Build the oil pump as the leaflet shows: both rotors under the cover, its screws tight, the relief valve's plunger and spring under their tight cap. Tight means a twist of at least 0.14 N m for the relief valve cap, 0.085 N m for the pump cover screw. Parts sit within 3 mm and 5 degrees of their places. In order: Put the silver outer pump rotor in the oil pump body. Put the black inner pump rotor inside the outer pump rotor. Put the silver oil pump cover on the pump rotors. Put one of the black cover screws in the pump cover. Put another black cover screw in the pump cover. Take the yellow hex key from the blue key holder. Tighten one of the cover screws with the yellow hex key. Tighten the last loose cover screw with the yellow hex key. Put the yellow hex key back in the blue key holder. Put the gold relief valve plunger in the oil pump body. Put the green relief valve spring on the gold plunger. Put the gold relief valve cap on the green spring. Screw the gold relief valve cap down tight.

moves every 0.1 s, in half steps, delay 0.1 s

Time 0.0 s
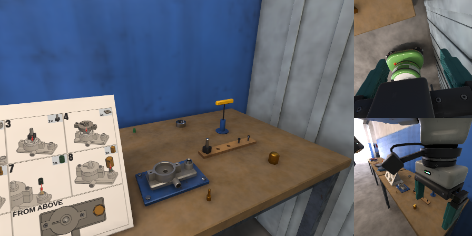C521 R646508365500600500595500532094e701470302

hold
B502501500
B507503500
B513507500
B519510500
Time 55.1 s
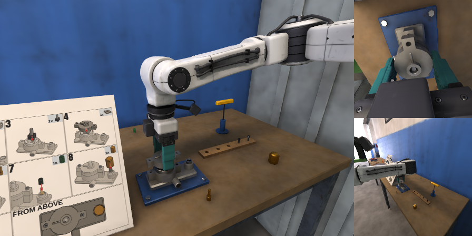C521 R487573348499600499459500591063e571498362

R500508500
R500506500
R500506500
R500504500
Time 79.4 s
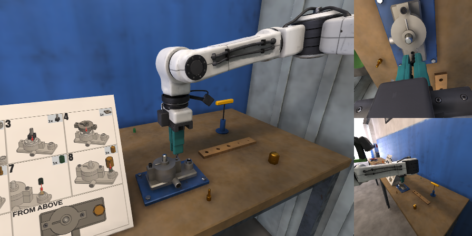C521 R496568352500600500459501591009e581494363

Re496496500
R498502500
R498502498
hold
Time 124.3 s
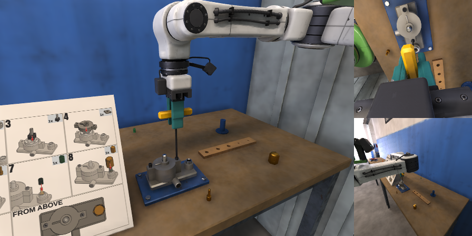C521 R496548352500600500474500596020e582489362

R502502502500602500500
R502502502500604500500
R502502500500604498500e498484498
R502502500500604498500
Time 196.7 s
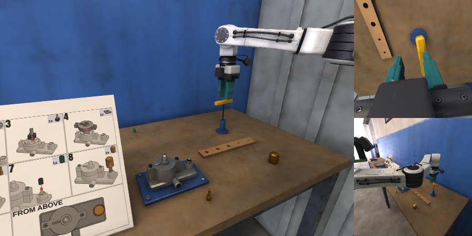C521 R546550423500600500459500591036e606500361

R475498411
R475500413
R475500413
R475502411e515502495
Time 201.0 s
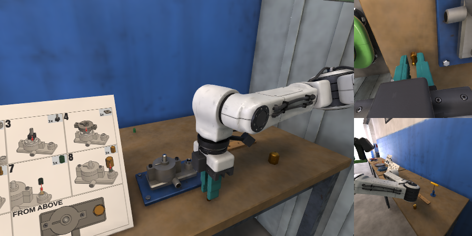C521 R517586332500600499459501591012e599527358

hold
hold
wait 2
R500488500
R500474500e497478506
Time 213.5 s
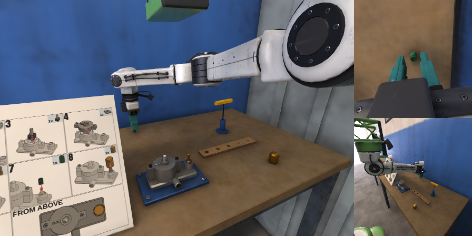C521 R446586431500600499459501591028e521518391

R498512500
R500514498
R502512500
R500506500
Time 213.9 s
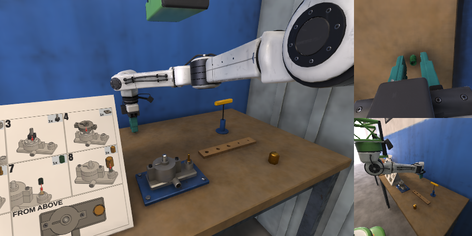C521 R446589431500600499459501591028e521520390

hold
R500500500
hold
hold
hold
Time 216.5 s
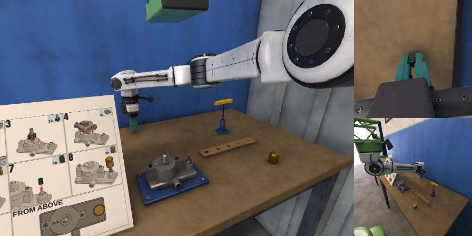C521 R446587431500600499459501591011e521519390

R510424483
R520422466e544462519
R525428450
R535444437
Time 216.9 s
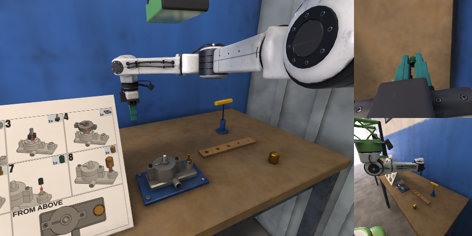C521 R449572426500600500459500591011e527512394

R542460428
R544474422e563492509
R545484420
R545490418
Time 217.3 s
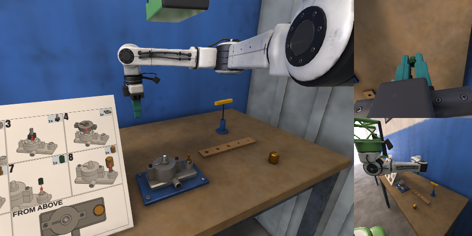C521 R457564411500600500459500591011e541509396

R543496420
R537498432e538504500
R532502445
R522502462
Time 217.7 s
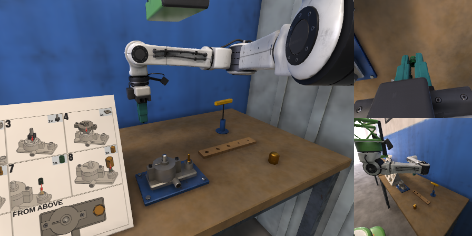C521 R466563396500600500459500591011e551510397

R513502473
hold
R503500494
hold
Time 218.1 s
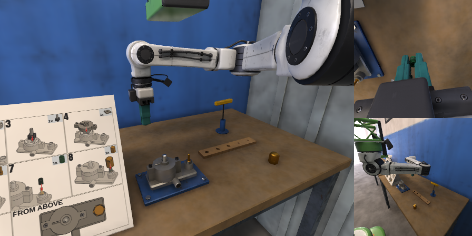C521 R468563391500600500459501591011e554511396

R500500500
hold
hold
B498499500
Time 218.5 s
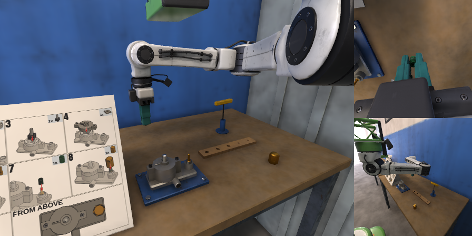C521 R468563391500600499459501591011e554511396

B490494500
B478488500
B468482500
B460478500
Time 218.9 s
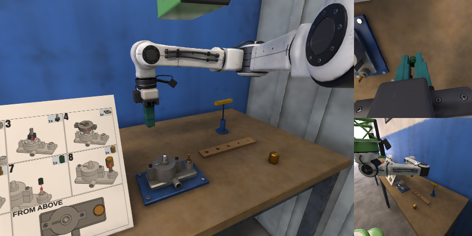C521 R474563385500600499459501591011e558511392

B455475500
B452474500
B452474500
B456475500
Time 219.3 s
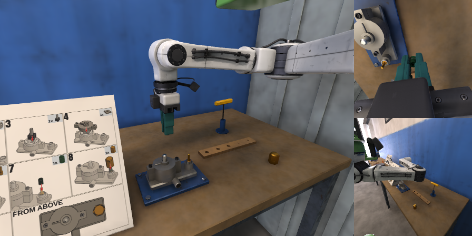C521 R491563370500600499459501591011e575511377

B462479500
B471484500
B481490500
hold
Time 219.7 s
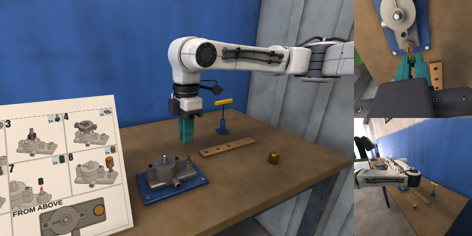C521 R504563358500600499459501591011e589511364

hold
hold
hold
hold
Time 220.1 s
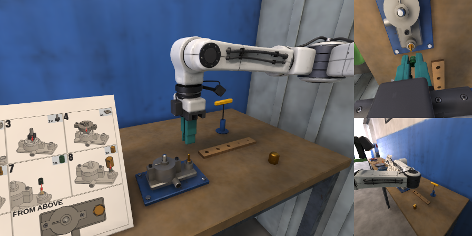C521 R505563357500600499459501591011e591511363

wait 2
R500504498
R500510496
R503518494
R504522496
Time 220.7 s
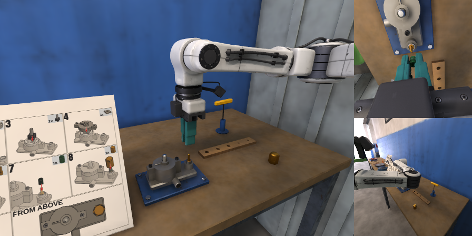C521 R505564357500600499459501591011e590511363

R502522498
R500518498
R500514500
R500508500
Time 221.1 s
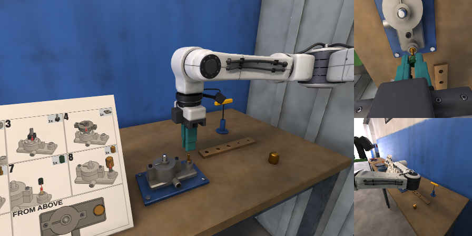C521 R505568356500600499459501591011e591514362

hold
hold
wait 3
R500500498
hold
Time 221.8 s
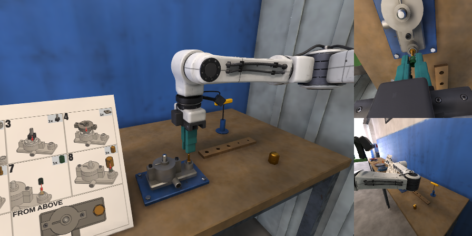C521 R505570356500600499459501591011e591515362

hold
hold
R502504500
R502508500
R500506500
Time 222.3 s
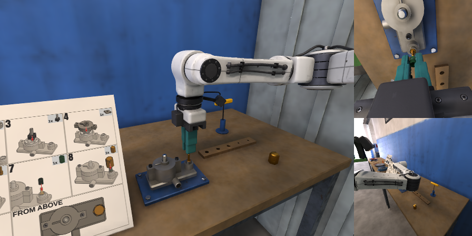C521 R506570356500600499459501591011e591515362

R500504500
R500504500
R500506500
hold
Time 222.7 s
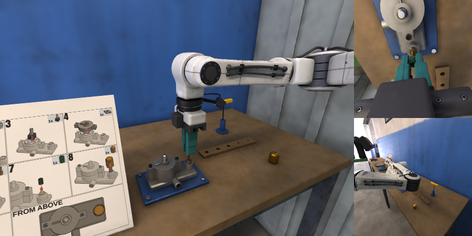C521 R505571356500600499459501591011e591516362

R500504500
hold
hold
hold
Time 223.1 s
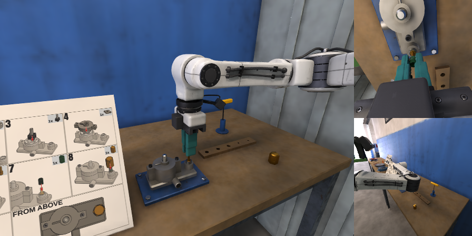C521 R505572356500600499459501591011e591516362

R500502500
R500504500
R500506500
R500508500
R500508500
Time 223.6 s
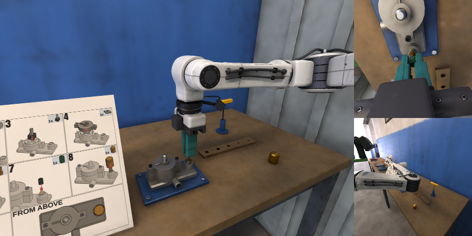C521 R505573356500600499459501591011e591517362

R500508500
R500508498
R502508498
R502506500
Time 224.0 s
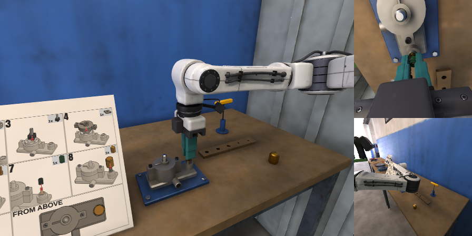C521 R505575356500600499459501591011e591518361

R500506500
hold
R500502500
R500502500
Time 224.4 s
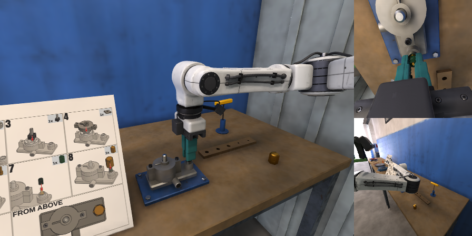C521 R505576356500600499459501591011e591519361

hold
hold
hold
R500500500500500500524
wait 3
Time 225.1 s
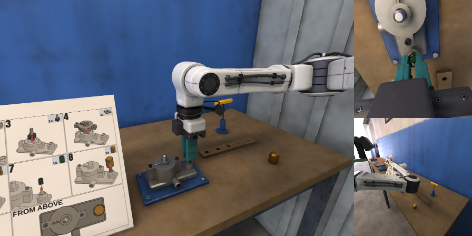C521 R505576356500600499459501591011e591519361

hold
hold
hold
hold
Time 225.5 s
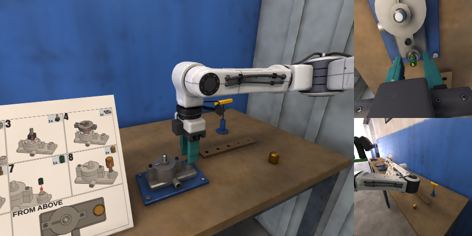C521 R505576356500600499459501591035e591519361

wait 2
R500488500
R500476500
R500470500
R500472500e500478504
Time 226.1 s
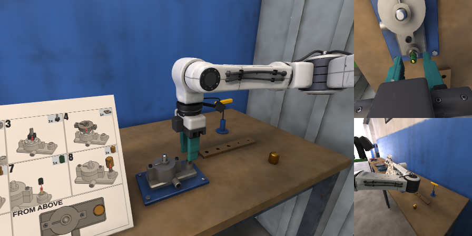C521 R505573356500600499459501591035e591518362

R500482500
R500494500
hold
hold
R510486501
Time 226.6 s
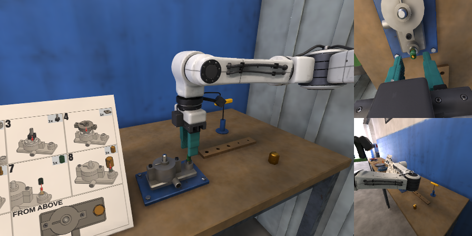C521 R506570356500600499459501591035e591515362

R522472504
R545466509500492500500
R565472513500484500500
R575480514500476500500
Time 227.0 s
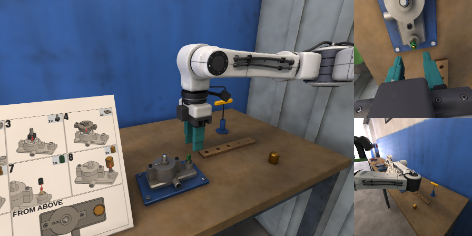C521 R510566357500600499457501590035e596513362

R573488512500468500508
R573492512500464500500e572488483
R575496514500466500500
R577498514500466500500
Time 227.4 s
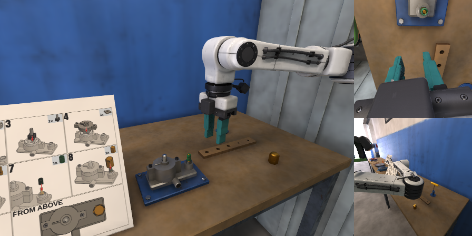C521 R526563360500600500439500579035e612511359

R577498512498466500500
R575500512498466498500
R575500514500466498500
R575502514500466500500e568490463
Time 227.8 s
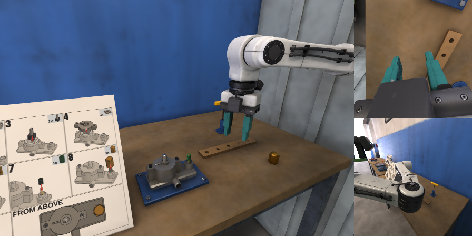C521 R543562363500600499421501561043e628510353

R577502514500466500500
R575506516500464500500
R573510516500464500500
R573516516500466500500
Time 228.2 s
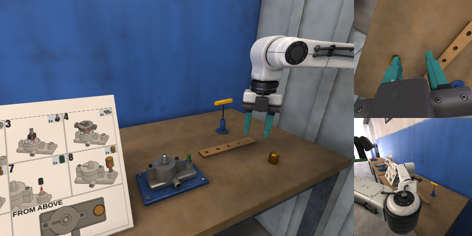C521 R559563366500600499408500539043e642509344

R571522515500466500500
R563536515500468500500
R551550511500470500500
R533554508500482500500
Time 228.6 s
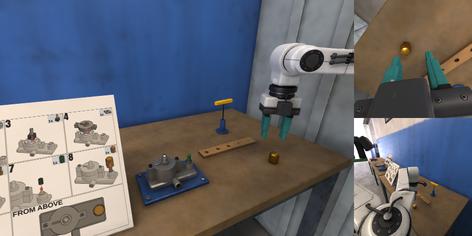C521 R573568369500600499401500515043e652512335

R518550504
R506538501
R500526500
hold
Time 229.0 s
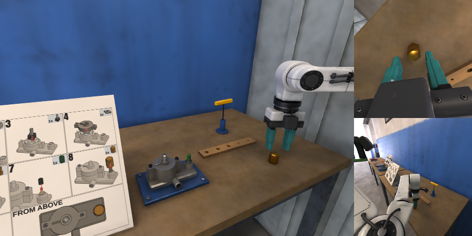C521 R578579370500600499400500507043e655517331

R500504500
hold
hold
R500508500500498498500
R500516502
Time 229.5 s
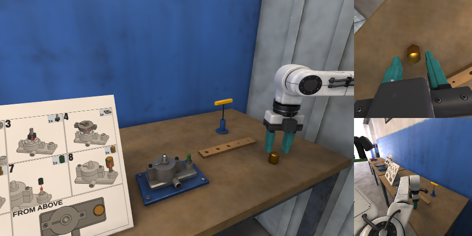C521 R578580370500600499400500507043e655518331

R498518502502498500500
R498514502
R500512500
R500514500e500500500
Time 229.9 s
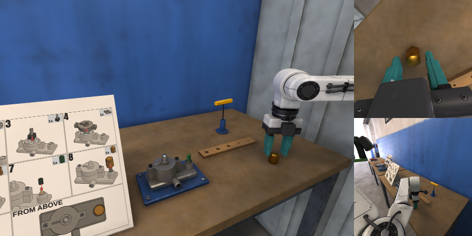C521 R578584370500600500400500505043e654520331

R500514500
R500512500
hold
hold
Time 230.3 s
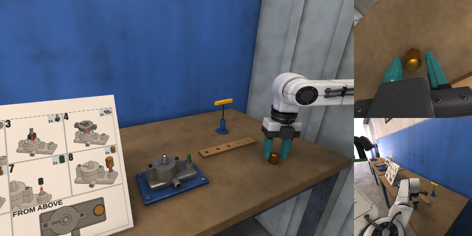C521 R578587370500600500400500505043e654521331

hold
R500500500500500500460
R500500500500500500460
R500500500500500500460
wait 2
R500500498500500500464
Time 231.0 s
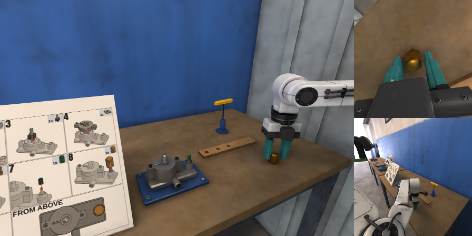C521 R578587370500600500400500505036e654521330

hold
hold
R500500500
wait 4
R500480500
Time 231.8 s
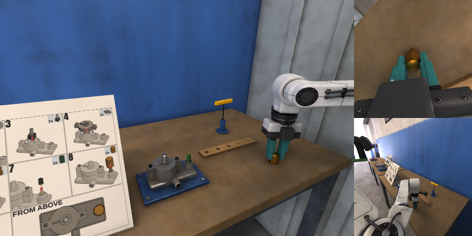C521 R578587370500600500400500505026e654521330

R498460500500498500500
R492444499500490500500
R486436499500480500500
R478434496500470500500
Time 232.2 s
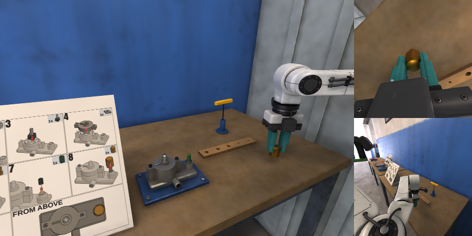C521 R577578370500600500400500500026e654517331

R470440495500464500500
R460450494498462500500
R454456493498462500500
R449464491500464500500
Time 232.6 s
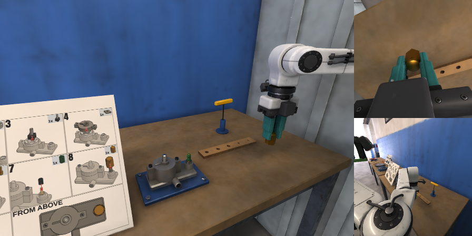C521 R570566369500600500403500474026e651509337

R445470490500464502500
R441476490500462502500
R439482490500462500500
R437486489500464500500e450484537
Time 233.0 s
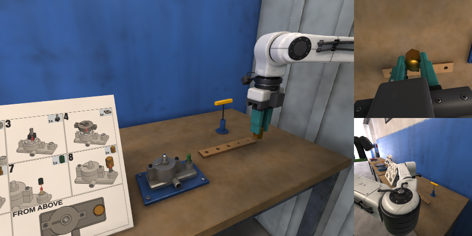C521 R558560367500600500414500449026e643505344

R437488489500464500500
R435490487500464502500
R435492487500462502500
R435494487500462500500
